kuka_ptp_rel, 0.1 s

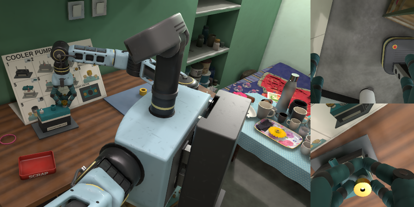R joints 85 34 -79 70 -97 96 -4, 578 -213 115, 0 0 -100, -78 -63 1, 0, tips 18 -5 130, 19 6 130, -19 19 131, -19 -18 131. L joints 30 119 -26 111 -64 88 -83, 337 472 221, 0 0 -100, 0 -100 0, 112, tips 19 66 131, 19 -66 131, -19 -66 131, -19 66 131. Torso joints 634. Base. Camera -160 576 811, 32 -78 -55, -89 -44 11

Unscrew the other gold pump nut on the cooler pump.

R: PTP_REL {A1 -0.02, A2 0.16, A3 0.05, A4 0.16, A5 0.12, A6 -0.39, A7 -4.81}
